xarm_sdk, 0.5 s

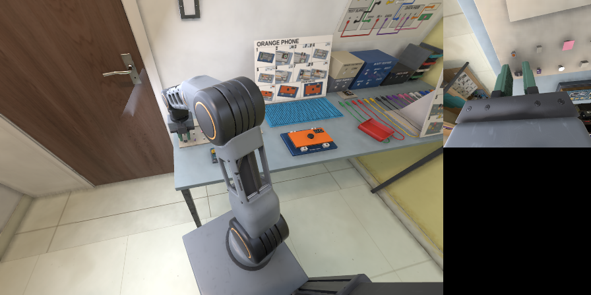R 512 49 35, 0 0 -100, -24 -97 0, 21. Base. Head -27 51. Camera 8 131 545, 56 -29 -77, -46 -89 0
arm.set_servo_cartesian([512.2, 48.7, 34.5, 179.9, 0.1, -13.9])
arm.set_gripper_position(191)
base.move(0.0, 0.0, 0.0)
head.move(-27.4, 50.5)

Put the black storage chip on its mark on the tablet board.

arm.set_servo_cartesian([512.1, 48.9, 27.6, 179.9, 0.1, -13.9])
head.move(-27.3, 50.4)
